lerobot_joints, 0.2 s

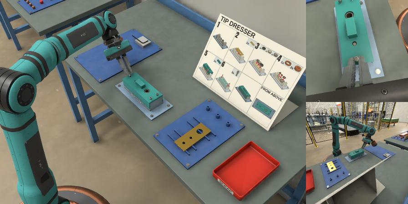R joints -9 6 100 -31 93 -57, 654 -27 88, -21 -56 -80, -94 35 0, 9. Camera -177 -740 1018, 56 40 -72, 52 -85 -7
{"j1.pos": -8.7, "j2.pos": 5.6, "j3.pos": 100.2, "j4.pos": -31.4, "j5.pos": 93.1, "j6.pos": -57.0, "grip.pos": 8}

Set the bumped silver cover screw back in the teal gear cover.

{"j1.pos": -8.6, "j2.pos": 5.7, "j3.pos": 100.6, "j4.pos": -31.4, "j5.pos": 92.7, "j6.pos": -56.9, "grip.pos": 0}
